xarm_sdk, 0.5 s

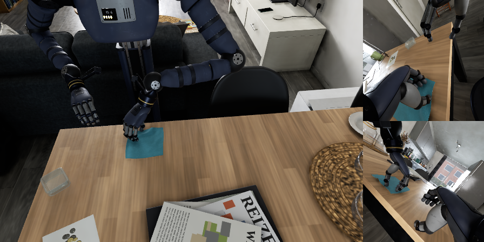R 298 -141 57, 45 26 -85, 80 30 52, 54, tips 15 13 124, 21 81 125, 4 81 125, -12 82 122, -28 84 109. L 346 17 15, 1 0 -100, -62 79 0, 30, tips 15 -25 125, 21 -69 126, 4 -69 125, -13 -70 122, -28 -71 109. Camera 985 172 722, -69 3 -72, 7 100 -3
right.set_servo_cartesian([298.3, -141.2, 56.5, 148.6, -4.1, 113.3])
right.set_gripper_position(475)
right.move_thumb(15.2, 12.7, 124.2)
right.move_index(20.9, 81.3, 125.4)
right.move_middle(4.1, 81.4, 125.3)
right.move_ring(-12.4, 82.2, 121.7)
right.move_little(-27.6, 83.5, 109.4)
left.set_servo_cartesian([346.1, 16.7, 15.2, -179.8, 0.4, -141.8])
left.set_gripper_position(261)
left.move_thumb(14.9, -24.5, 124.6)
left.move_index(21.3, -69.4, 125.6)
left.move_middle(4.0, -68.7, 125.4)
left.move_ring(-12.5, -69.5, 121.7)
left.move_little(-27.8, -71.5, 109.4)

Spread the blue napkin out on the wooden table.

right.set_servo_cartesian([292.0, -140.4, 53.7, 148.6, -4.1, 113.3])
right.move_thumb(15.4, 12.5, 124.2)
right.move_index(20.9, 80.9, 125.7)
right.move_middle(4.1, 81.3, 125.3)
right.move_ring(-12.4, 82.6, 121.7)
left.set_servo_cartesian([343.2, -8.4, 14.1, -179.9, 0.5, -143.6])
left.set_gripper_position(255)
left.move_thumb(14.9, -25.5, 123.6)
left.move_index(20.2, -69.2, 125.5)
left.move_middle(4.0, -69.2, 126.2)
left.move_ring(-12.5, -69.6, 121.7)
left.move_little(-27.8, -71.6, 109.4)
